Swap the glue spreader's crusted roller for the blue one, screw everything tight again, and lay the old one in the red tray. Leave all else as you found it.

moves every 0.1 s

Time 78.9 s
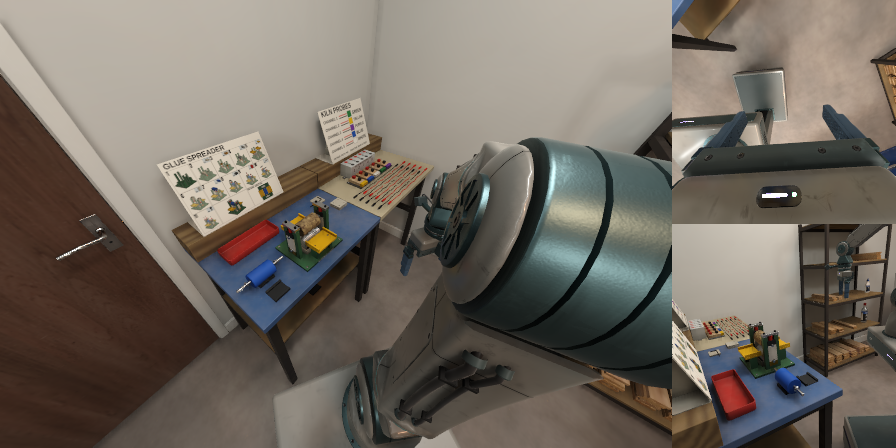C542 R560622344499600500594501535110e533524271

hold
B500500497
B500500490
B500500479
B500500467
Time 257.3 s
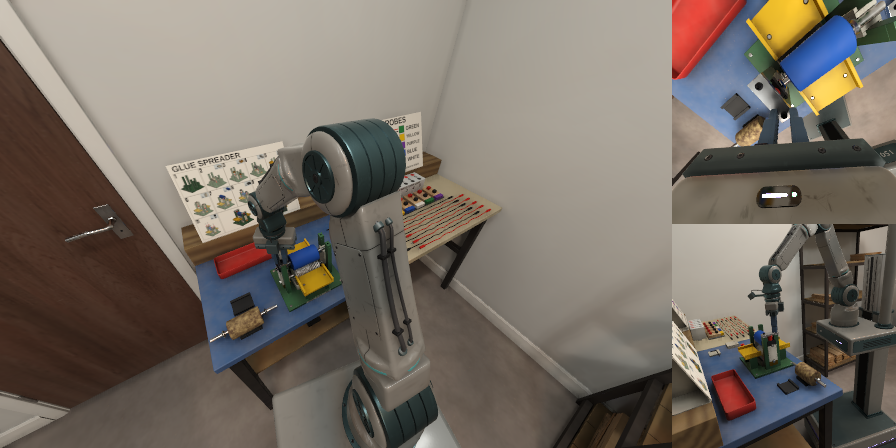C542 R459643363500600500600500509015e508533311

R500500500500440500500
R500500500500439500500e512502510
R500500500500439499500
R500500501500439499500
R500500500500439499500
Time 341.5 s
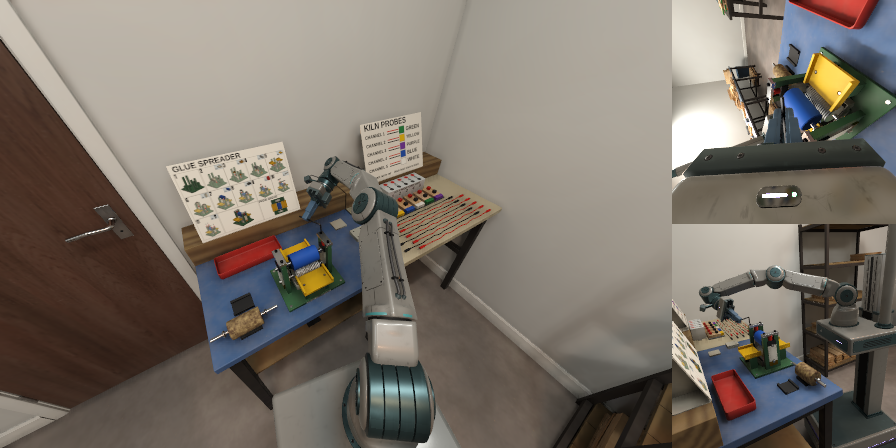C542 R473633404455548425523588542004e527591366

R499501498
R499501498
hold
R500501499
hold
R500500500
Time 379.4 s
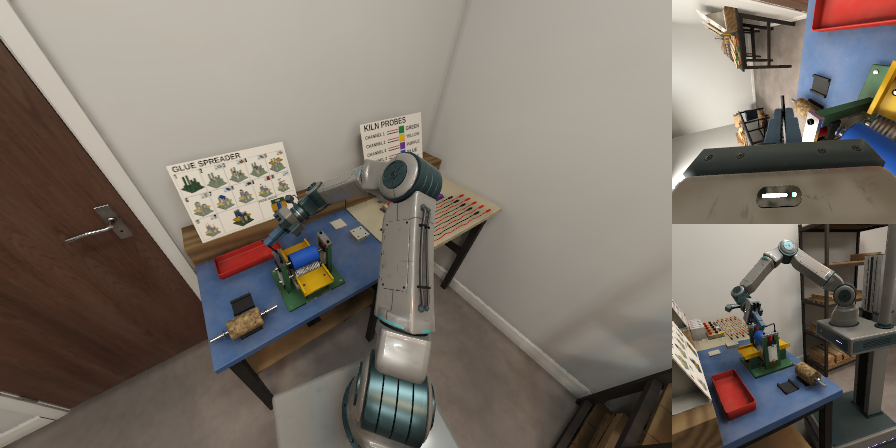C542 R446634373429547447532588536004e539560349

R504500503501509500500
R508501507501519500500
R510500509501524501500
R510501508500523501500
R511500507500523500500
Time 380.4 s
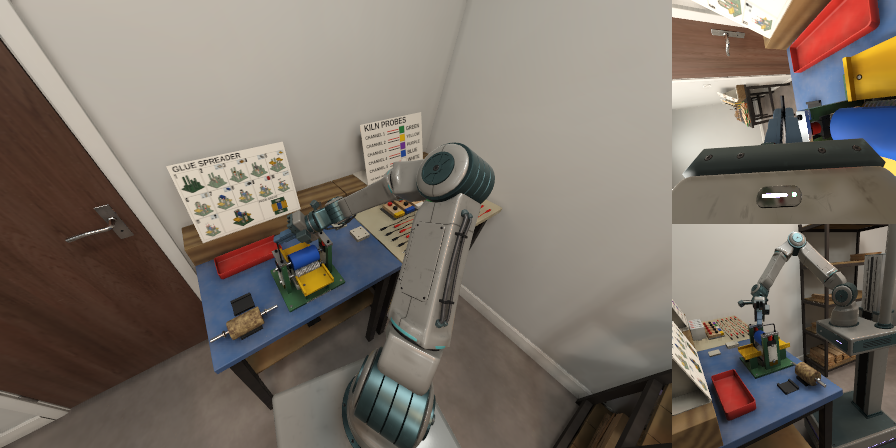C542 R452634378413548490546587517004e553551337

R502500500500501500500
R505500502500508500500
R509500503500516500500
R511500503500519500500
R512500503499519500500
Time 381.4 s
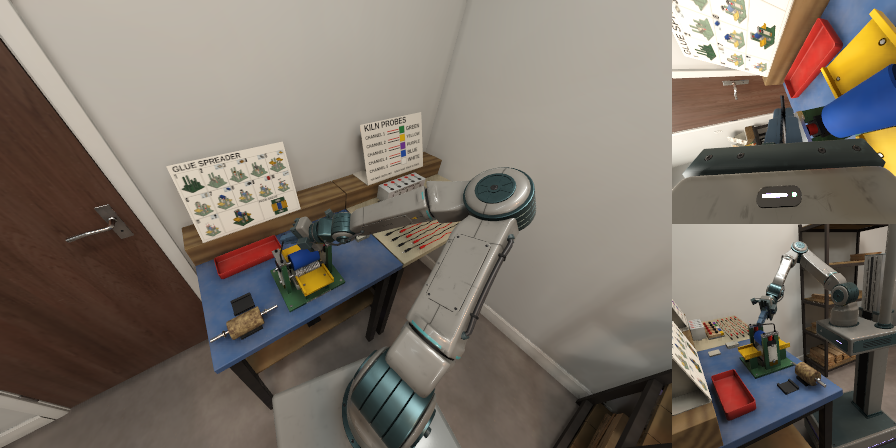C542 R458634379415547525548588498004e574559332

R504501499500504499500
hold
hold
hold
R505501498499506500500
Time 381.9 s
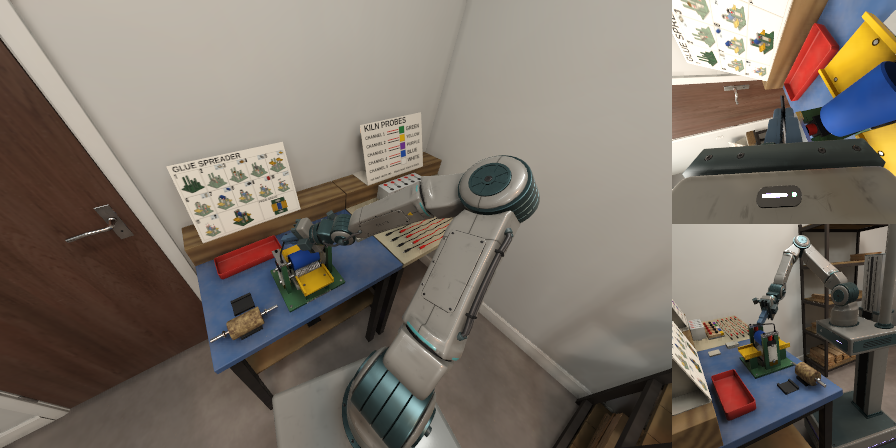C542 R459635380416547528548588497004e570554330

R508500497499513500500
R509500497500516499500
R510500496499514499500
R508500497499509499500
R504500497498502500500
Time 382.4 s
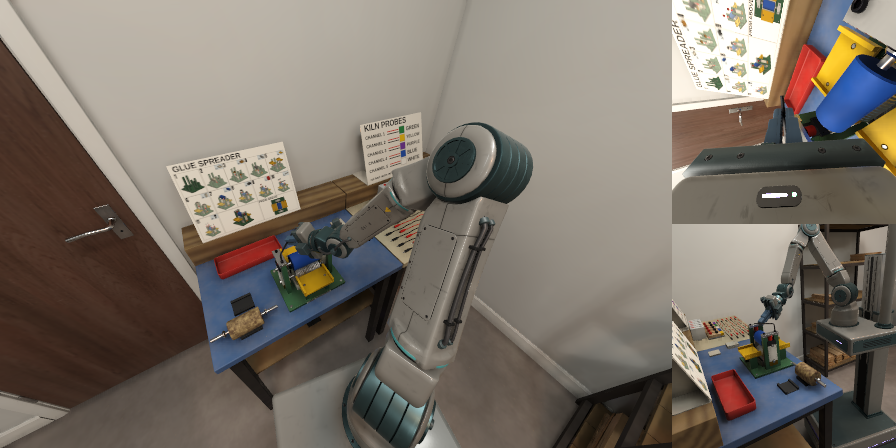C542 R462634380425547547546588487004e549537319

R500500498498495500500
R498500499498490500500e530517512
R497499499498491500500
R497498500499493501500
R496497500499495501500
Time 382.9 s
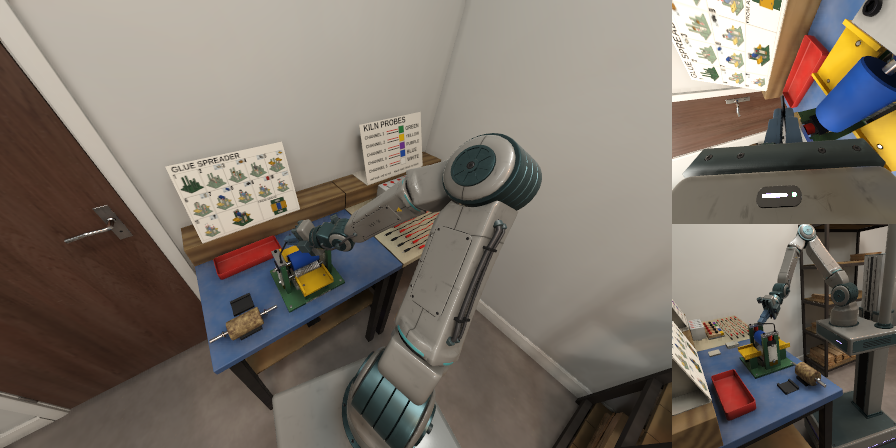C542 R461634380420548536548587490004e559543323

R497496500499496501500
R498496500499497501500e519514507
R498497500500497501500e517513506
R500498501e509508503
Re503503501
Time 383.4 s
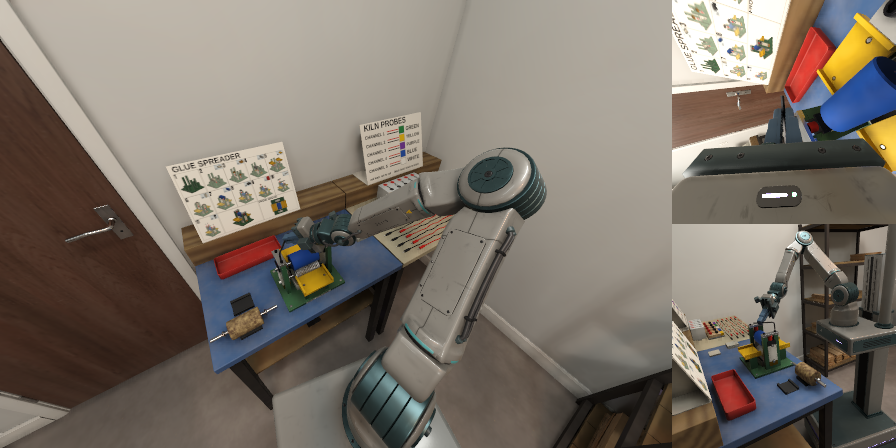C542 R460633380418547531547588491004e567549326

hold
hold
R495500495498495500500e522523511
R494495499500493500500e538541517
R497491508502494501500e510513507
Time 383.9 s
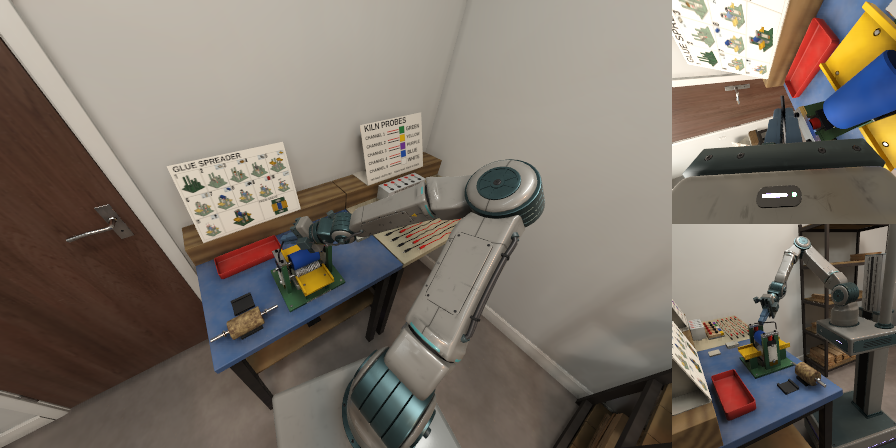C542 R458632379416548526548588494004e575557330

R495491504501491500500
R485494497501480499500
R481497496501470499500
R482500498500463500500
R478500497500455500500
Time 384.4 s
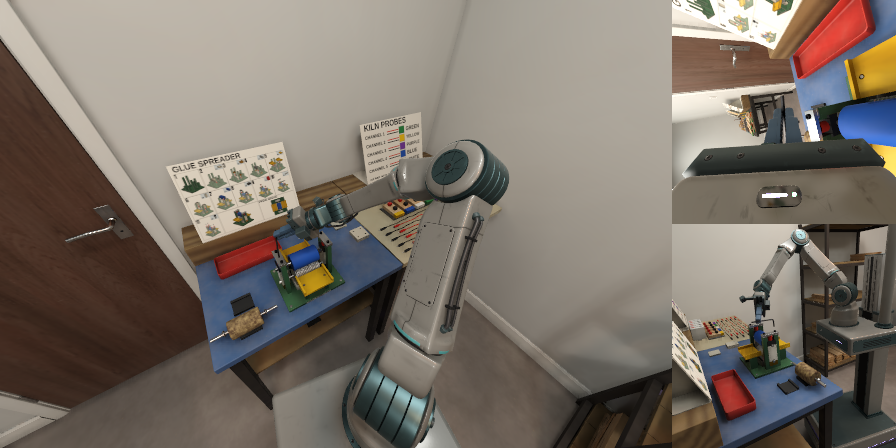C542 R451629379412547491545588515004e553549334

R475500496501449499500
R477501497501448499500
R480501498501451500500
R485503499500462501500
R490507500500475501500
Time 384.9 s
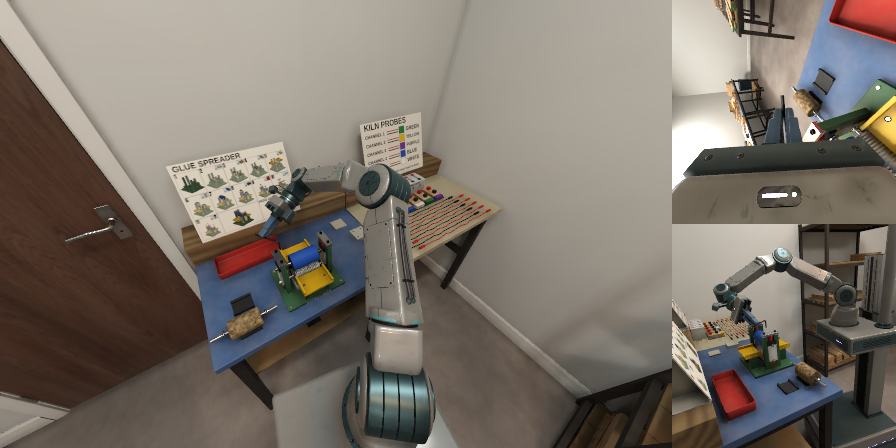C542 R441630378450548428518587545004e526572358

R496505499500487501500
hold
hold
hold
hold
hold
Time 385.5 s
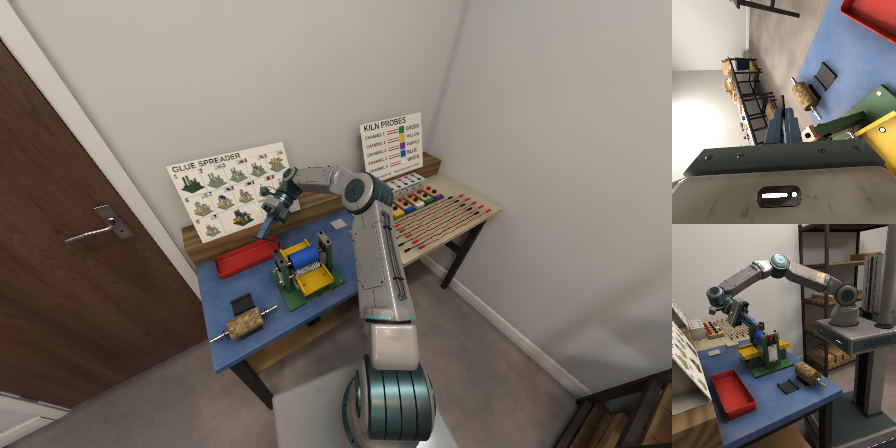C542 R440631378458547423512587547004e521577360

R500500500
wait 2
R499500500
R497501500
R495502501
R494502501
R494502501
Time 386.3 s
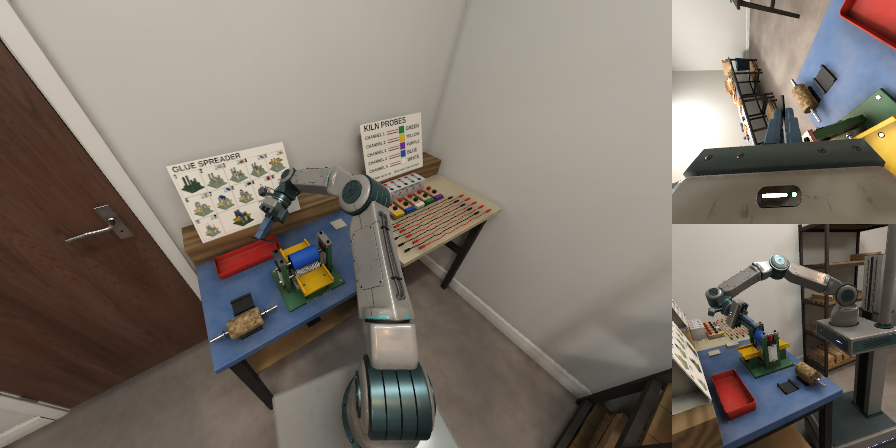C542 R438632378458547423512588547004e519579361

R495502500500500501500
R495502500
R496502499
R497503498
R499503497
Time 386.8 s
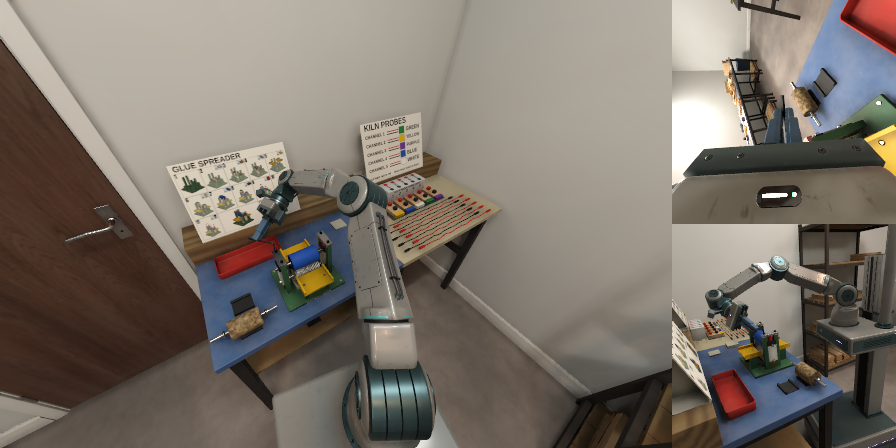C542 R435634378457547423511588547004e518580361

R500502498
R500500500
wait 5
R501499500
R501499501
R501499501
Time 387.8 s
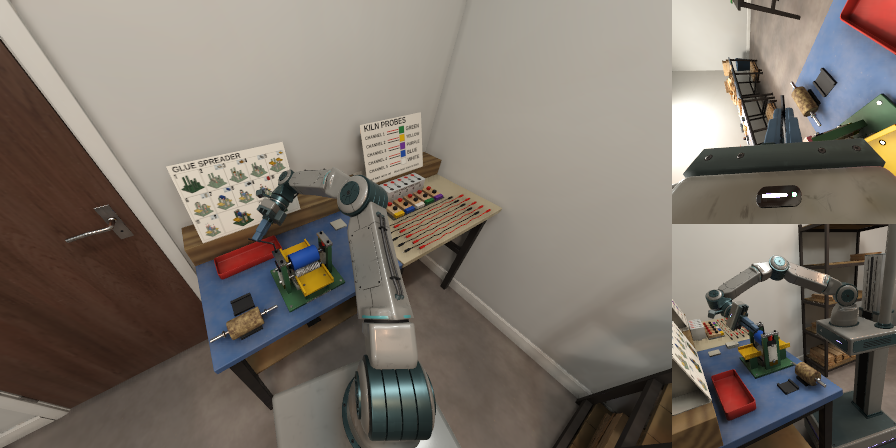C542 R436633378457547423511588547004e518580361

hold
R501501500
R501502500
hold
hold
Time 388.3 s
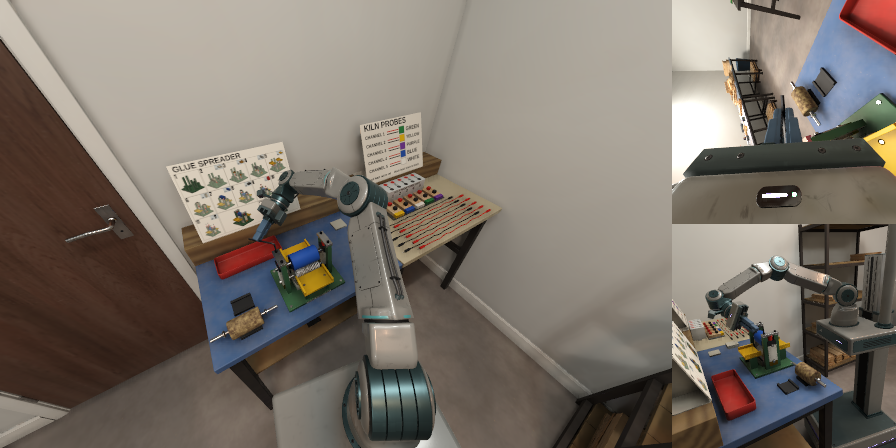C542 R436634378457547423511588547004e518580361

R502501505500510500500
R504501511500520500500
R507500514501525501500
R507500513501525500500
R508500512501525500500
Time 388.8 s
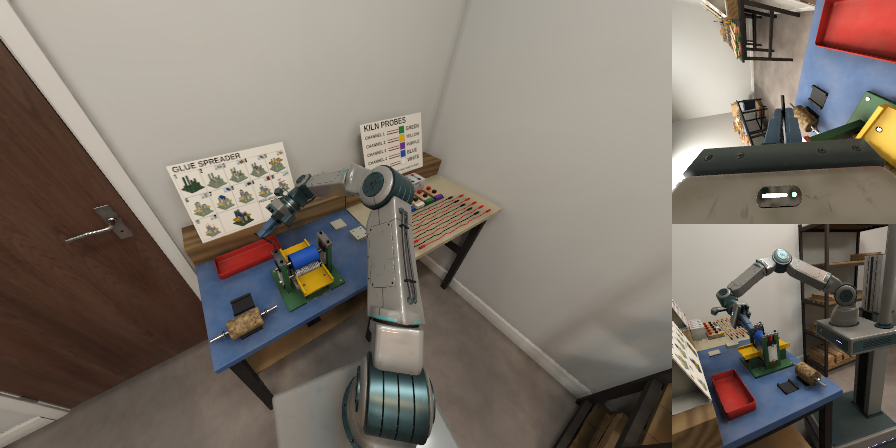C542 R438634383432547444527588539004e530572358

R509500510500523500500
R506500507500515500500
R503500503
hold
hold
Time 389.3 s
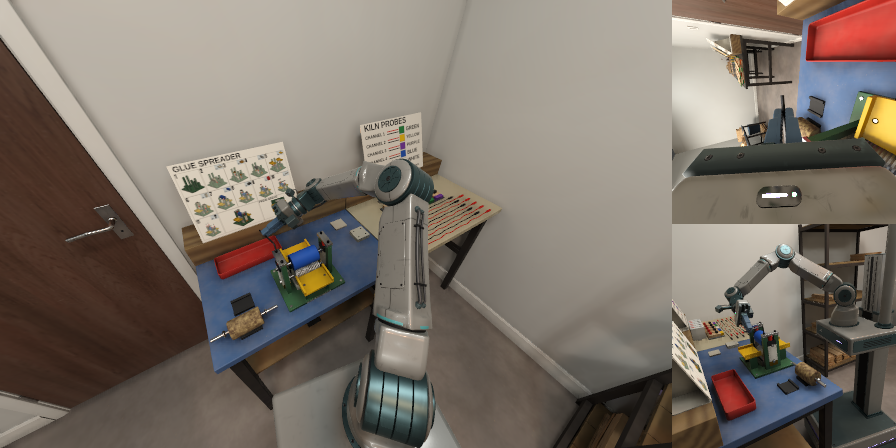C542 R440634386423546457534588534004e538566353

R504500503500508500500
R507500506500516500500
R510500507501519500500
R511500506500519499500
R512500506500519499500
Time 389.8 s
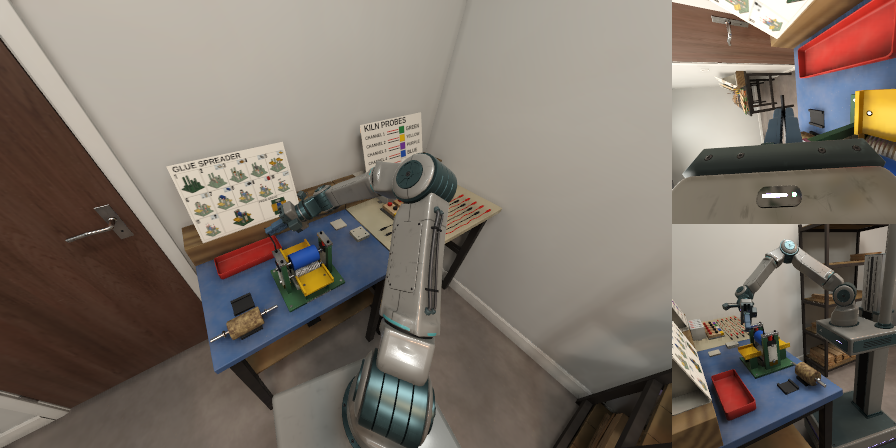C542 R443634388413546481542588523004e546560348

R512500505500517499500
R509500503499511500500
hold
hold
hold
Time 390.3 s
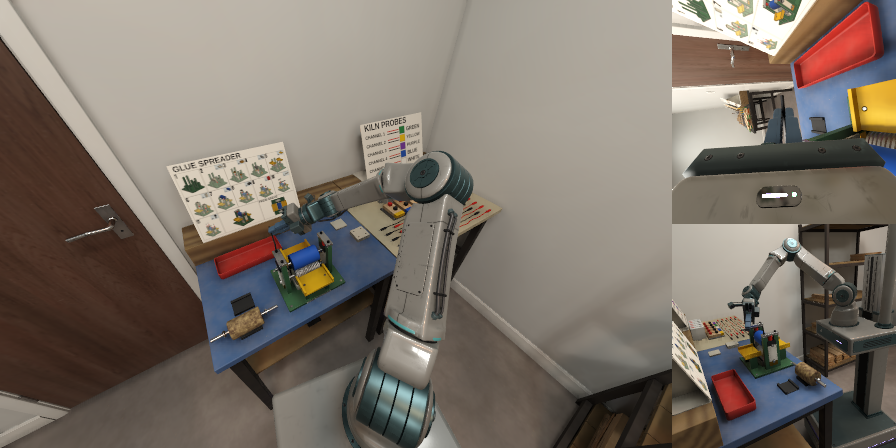C542 R445634389411546492544588517004e551558344

R507499502500507499500
R511499503500515499500
R513499503500519500500
R513500503499517500500
R511500502499510500500
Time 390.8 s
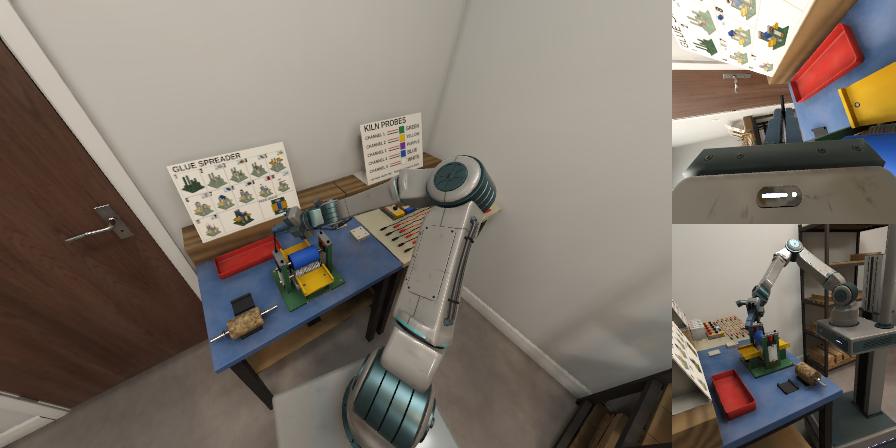C542 R449634391412546515547588506004e561559341

R507500501
R502499500499496499500
R499499500499491499500
R498499500499491499500
R498498500498493500500
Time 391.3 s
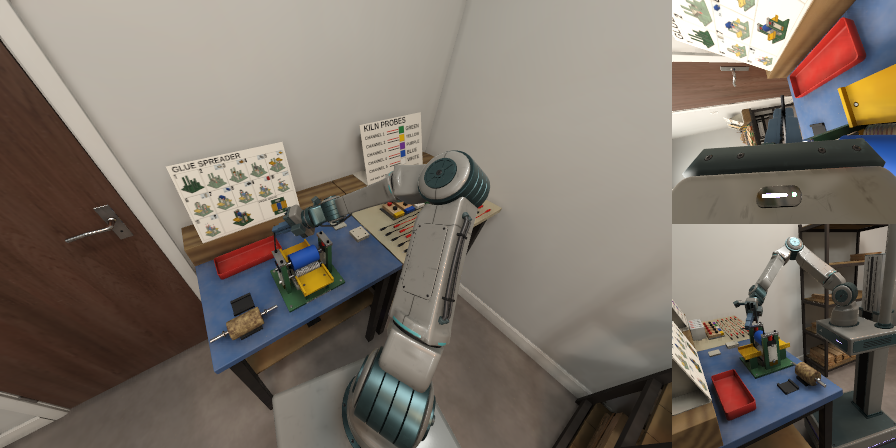C542 R448634390412547506547588509004e556556341

R498497500498495500500
R498497500499497500500
R497496500500497500500
R498496499
R499498500500498500500
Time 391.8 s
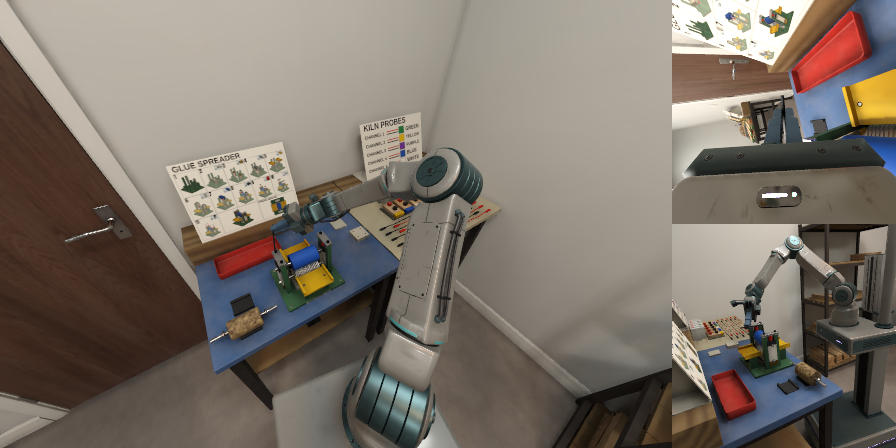C542 R447633390412547500547588510004e552555341

hold
hold
hold
hold
hold
R506493503500496500500
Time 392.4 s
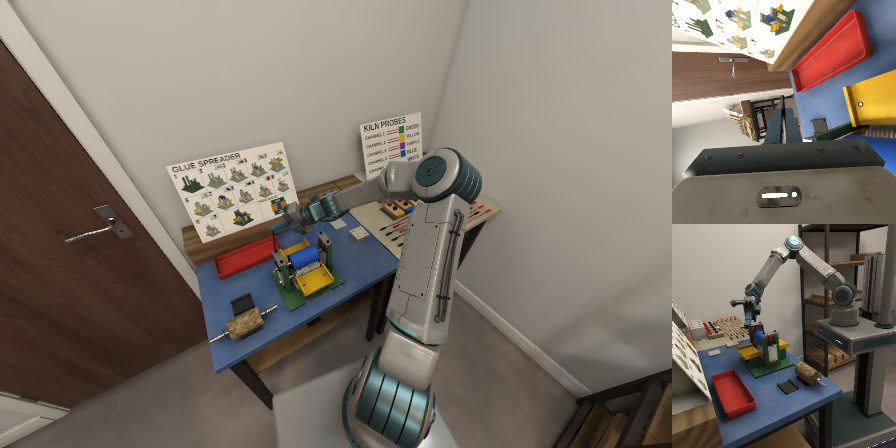C542 R447633390412547499546588511004e552555341

R514487507500489500500
R528488513500477500500
R542494519500467500500
R551498523501462499500
R553499524502462498500
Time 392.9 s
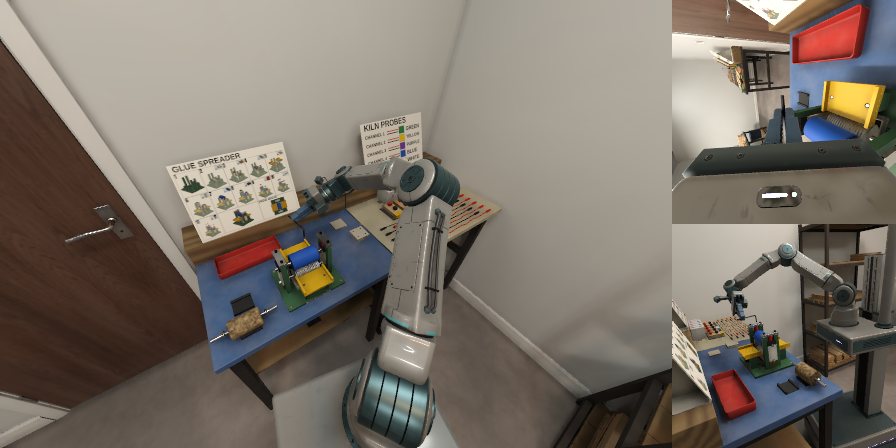C542 R466628399423548457535587534004e549564350

R550505527507465490500
R545513534516469481500
R535519538526475475500
R527522539533481474500
R523527540537481478500
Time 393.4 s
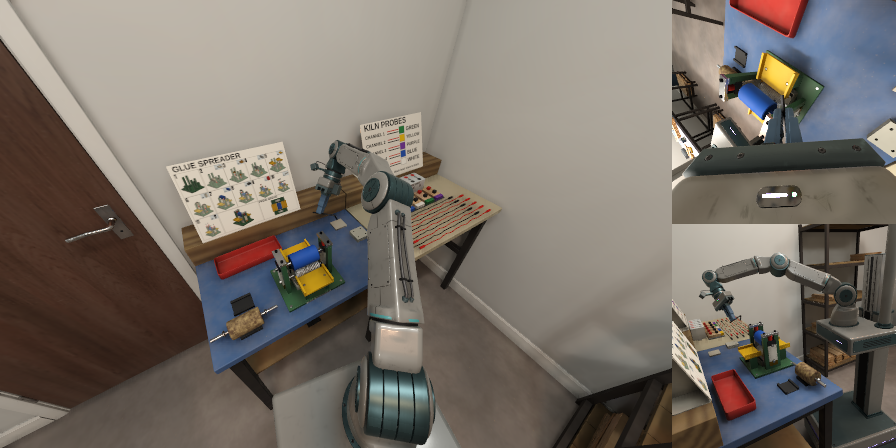C542 R486636418471586458535550579004e532576360

R522533541538477484500
R519542540536471492500
R517548536532467498500
R514552533529464504500
R511553532527464509500
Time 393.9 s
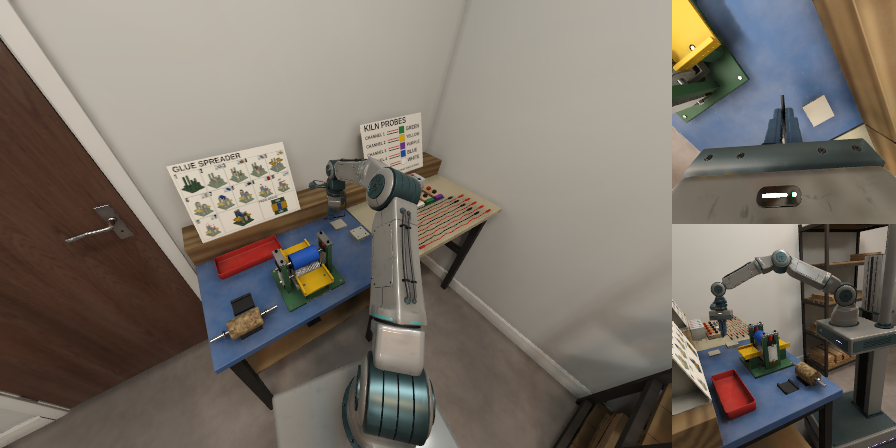C542 R495661438484599504484493599004e534572358

R510551529523466513500
R508548526520468514500e548547511
R504540520515476511500
R499530513509486508500
R495520507504494504500
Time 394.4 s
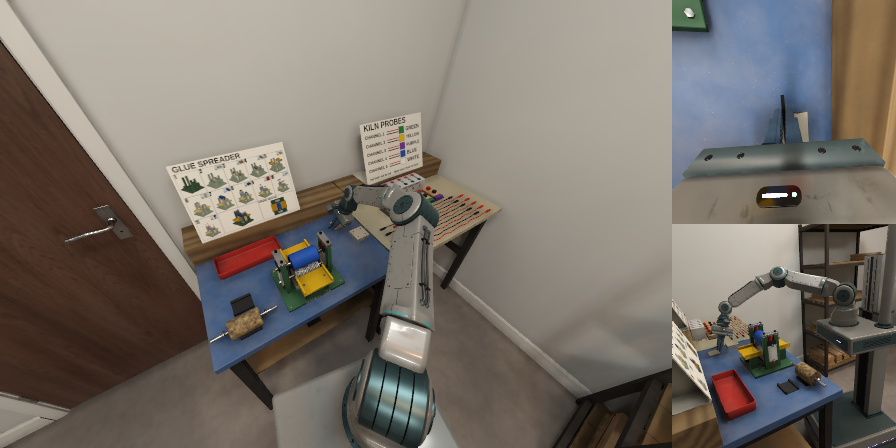C542 R497682448461590518450463579004e552593363

R495515504
R495510503
R496507501
R497505500
R499503500
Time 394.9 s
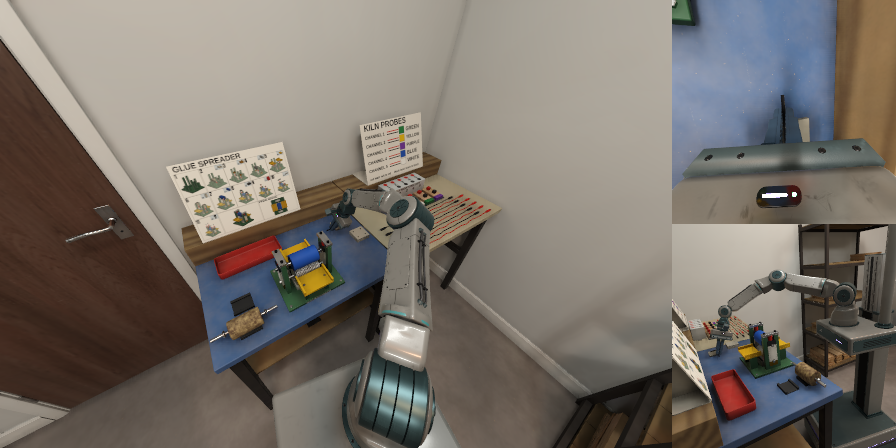C542 R495686449460590518450462578004e551597365

hold
hold
R500500500500500500500
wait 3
R500500500500500500514
R500500500500500500508
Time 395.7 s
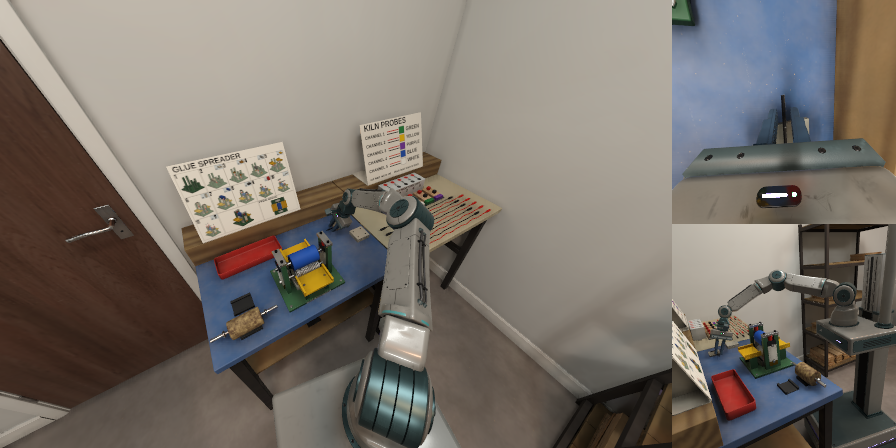C542 R495686449460590518450462578015e551597365

R501498499
R505490497
R507480495500501500500
R503471489499506500500
R497466482499512499500
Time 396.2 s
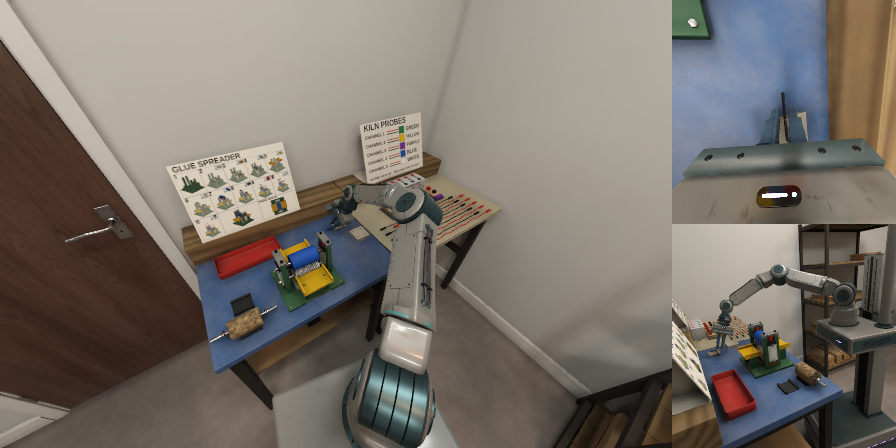C542 R496676446462590520455463581012e553590362

R489459474498519498500
R482454469498525497540
R479452466497527497540
R479452465497528498540
R481453465496528498527
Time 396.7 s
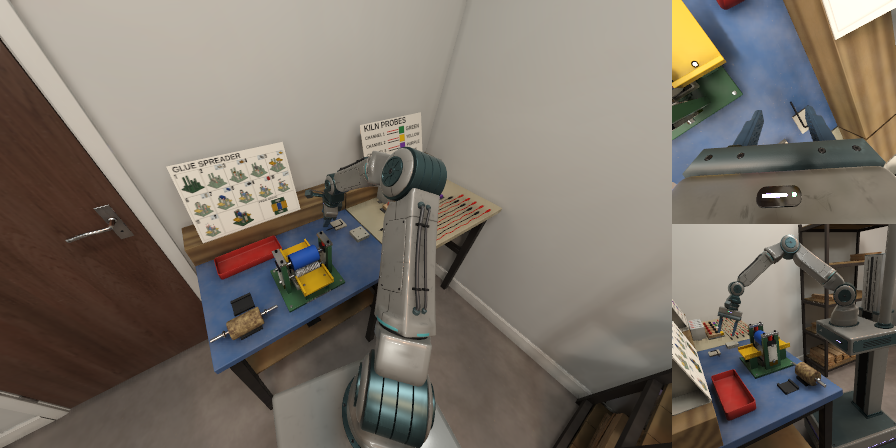C542 R488652429478593531496468594074e538556346

R479455463495530498500
R475463458495533498500
R472473452494537498500
R470486448493540499500
R469496446493542500500
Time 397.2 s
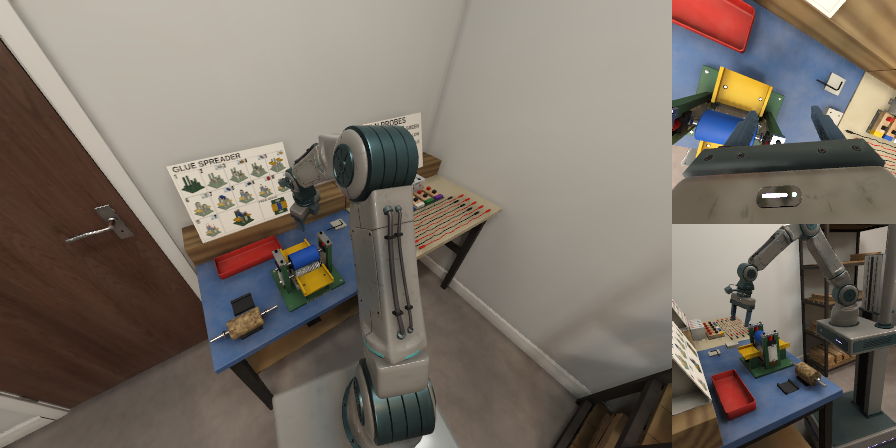C542 R474637404501596528555476580077e516538324

R468500444493543501500
R467501443494543502500
R467501443494543503500
R466501444494543504500
R465501444495544505500
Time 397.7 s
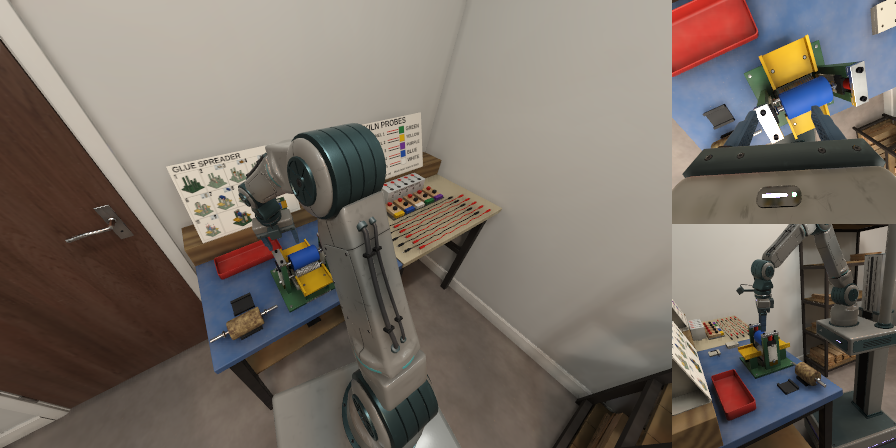C542 R457638374512599512597486517077e503535312

R465504444496543506500
R465510445497542507500
R467518448497541507500
R469530453498538506500
R471538457499534505500e480507499
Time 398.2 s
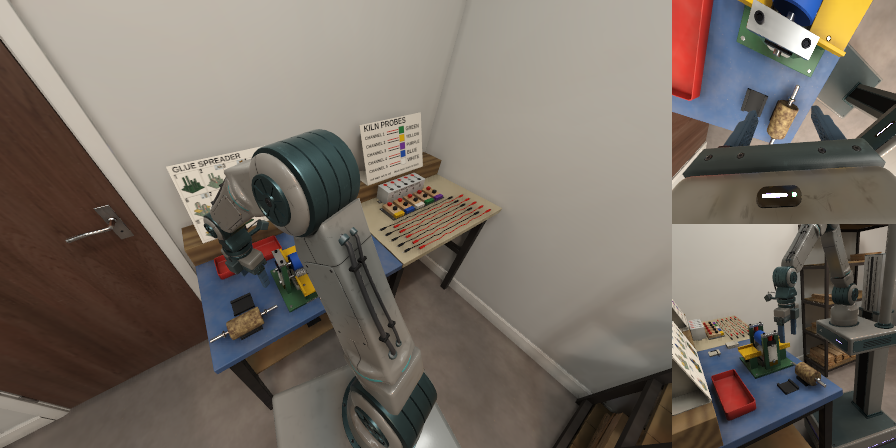C542 R440648346506600500585495447077e494534305

R473541460500531505500
R476538465501529505500
R482529473501522504500
R488519482500514503500
R495509492500507502500
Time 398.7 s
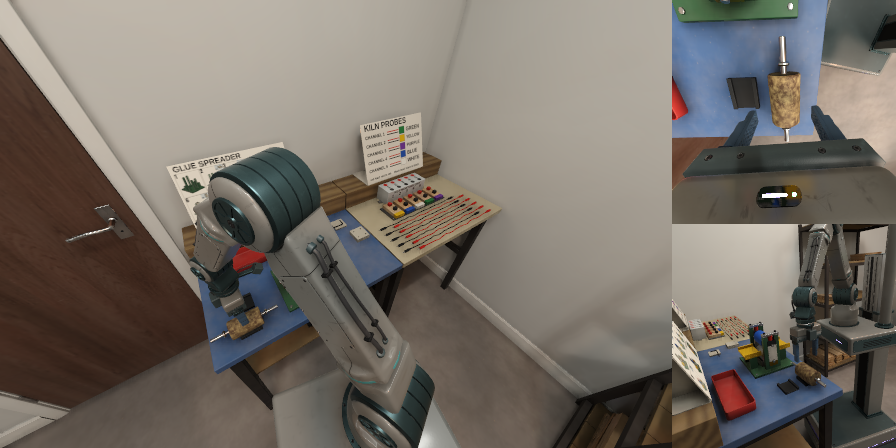C542 R431663331500600500557500418077e483539303

R499502498
hold
hold
hold
R500513500500501500500
R501526500500502500500
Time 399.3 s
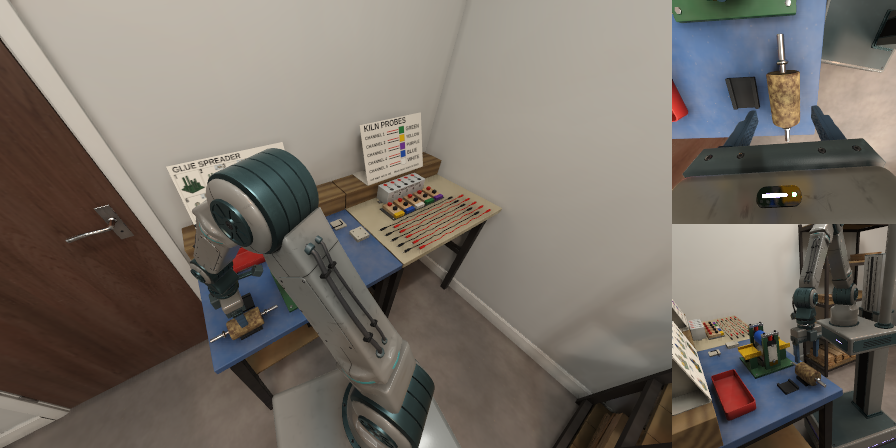C542 R431665331500600500556501417077e482540303

R501536500
R500537500500501500500
R500530500
R500520500
R501509500
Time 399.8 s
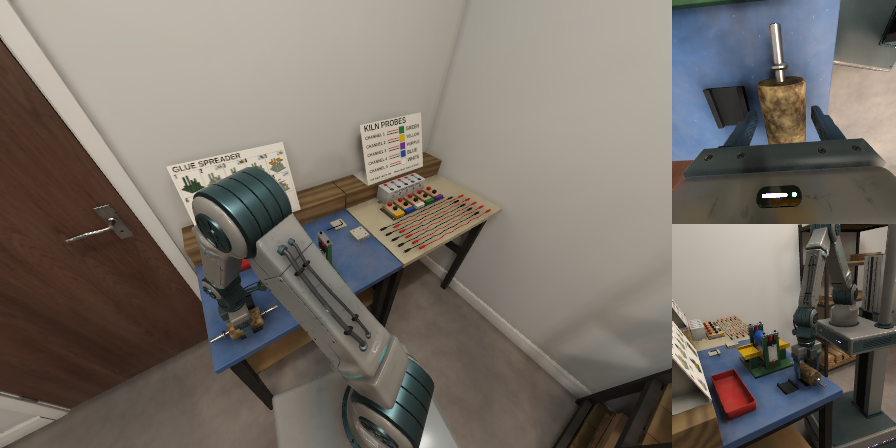C542 R431681331500600500554500416077e473548308

hold
R500500500
R500500500500500500460
R500500500500500500460
R500500500500500500460
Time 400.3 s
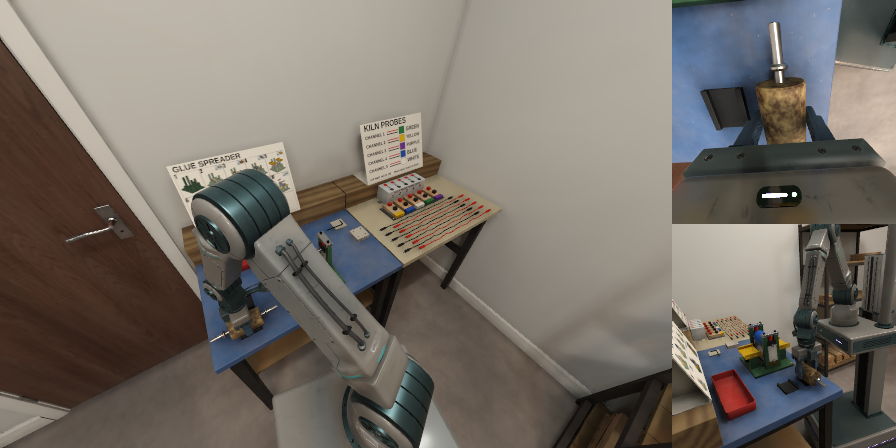C542 R431682331500600500554500416059e472549308

R500500500500500500490
R500500500500500500490
R500500500500500500490
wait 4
R500487500
R500473501
R497459505
R493454513
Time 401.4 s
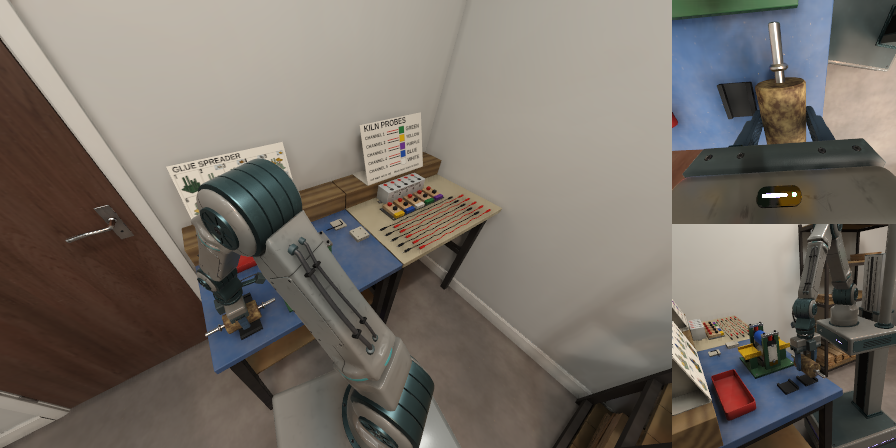C542 R430670333500600500554500416059e477544306

R482463530
R473478546
R468489556500501500500e487523529
R467493557
R467494557
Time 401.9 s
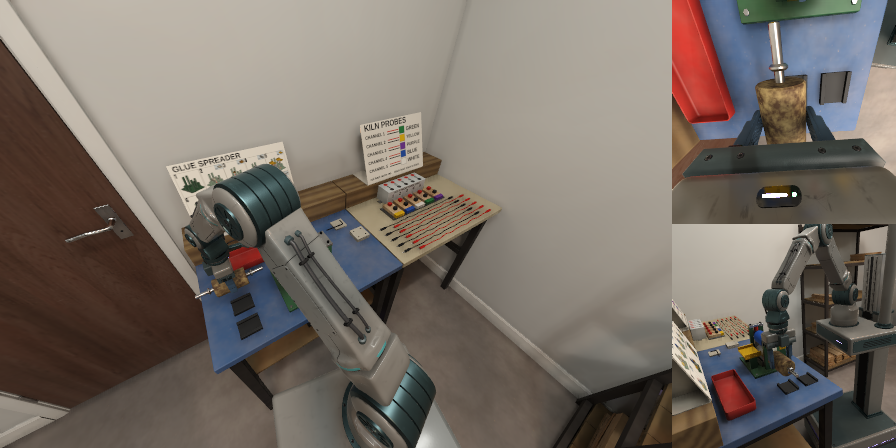C542 R415661358500600500554500416059e475550315

R466494557
R467494558
R470494558501501501500
R477495556
R484496554
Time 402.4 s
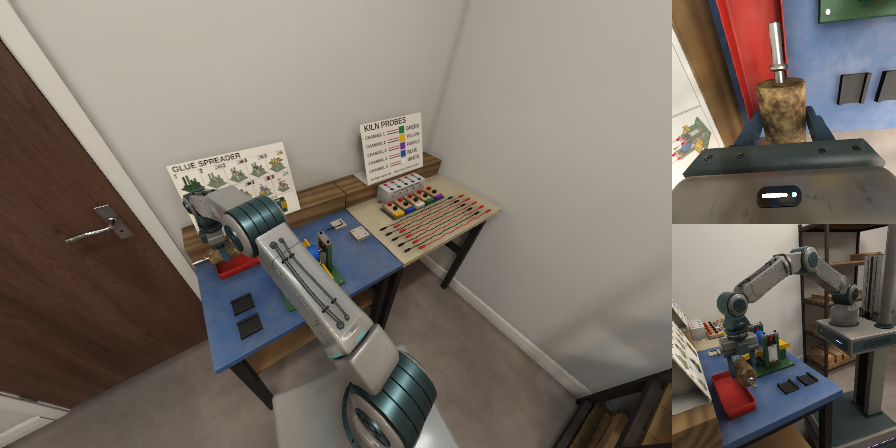C542 R399659387500600500553500415059e464574330

R493497545
R499497533
R501497518
hold
R500498501500500500500
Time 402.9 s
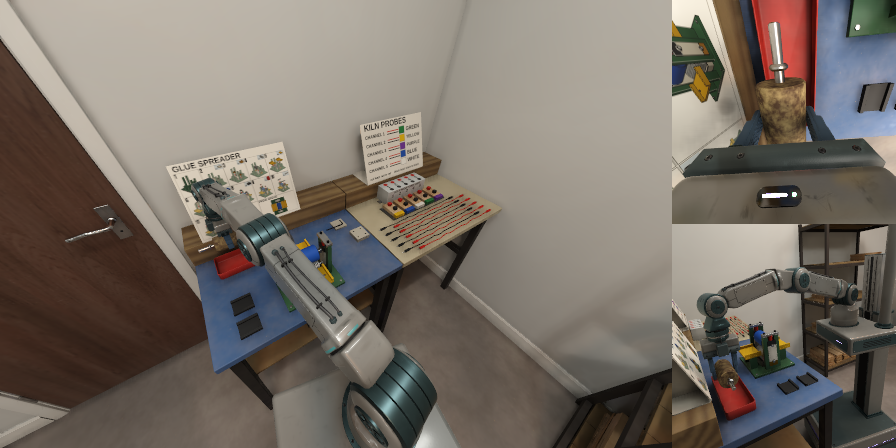C542 R398659399500600500553500415059e462592339

hold
hold
hold
hold
hold
R508503501
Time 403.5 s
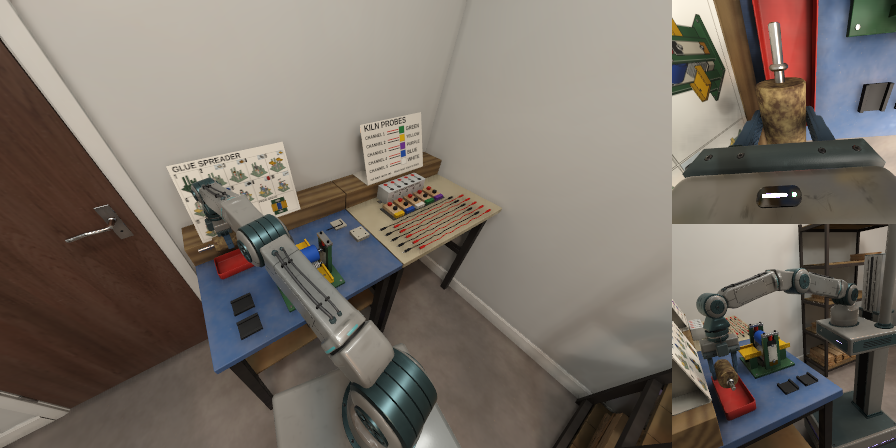C542 R398659400500600500553500415059e462592339

R517510503
R524517506
R526523506500499500500
R521529505
R514532503
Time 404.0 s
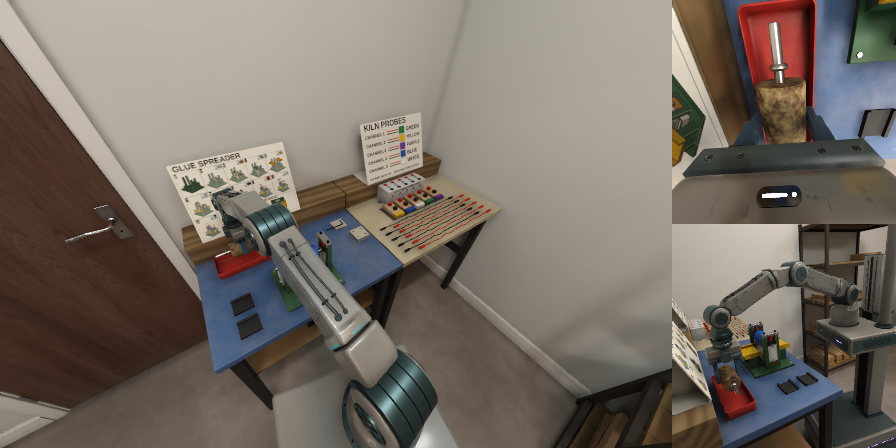C542 R409672403500600500554500416059e467586341

R507528501
R502521500
R500512500
R500509499
hold
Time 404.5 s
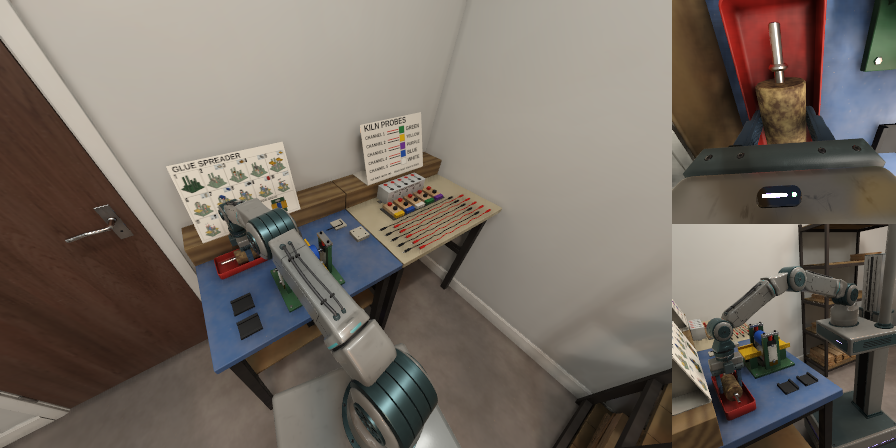C542 R411682403500600500554500416059e467590342

R500500499
R500498500
hold
R500499500500500500514
R500499500500500500505
R501498499
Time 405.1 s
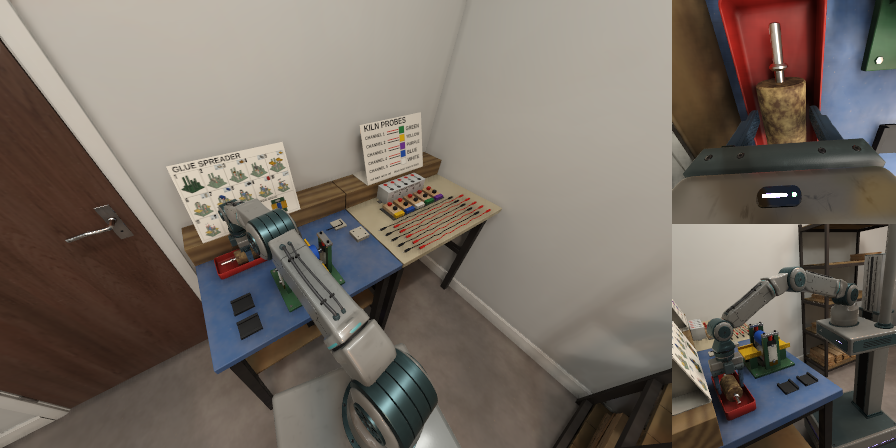C542 R410682403500600500554500416064e466591343

R501488499
R500475500
R500462500
R501455499
R502446498
